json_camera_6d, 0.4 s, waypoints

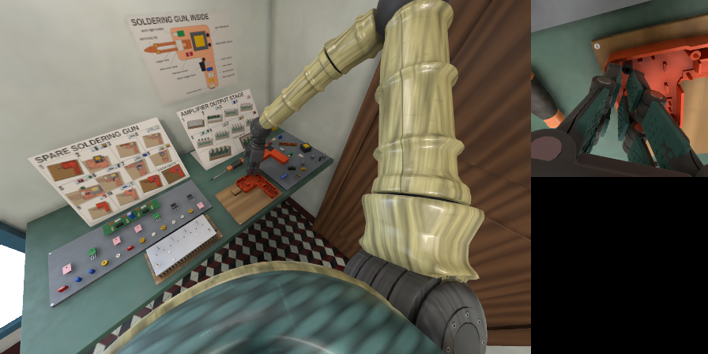R -65 -31 853, -21 70 69, 19 72 -67, 9. Base. Head -27 47. Camera 1454, 0 -68 -73
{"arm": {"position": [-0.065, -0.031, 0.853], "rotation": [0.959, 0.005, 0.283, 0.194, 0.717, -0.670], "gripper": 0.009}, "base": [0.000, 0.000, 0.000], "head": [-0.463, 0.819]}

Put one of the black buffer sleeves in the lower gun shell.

{"arm": {"position": [-0.065, -0.031, 0.853], "rotation": [0.962, 0.008, 0.271, 0.184, 0.713, -0.677], "gripper": 0.024}, "base": [0.000, 0.000, 0.000], "head": [-0.460, 0.818]}
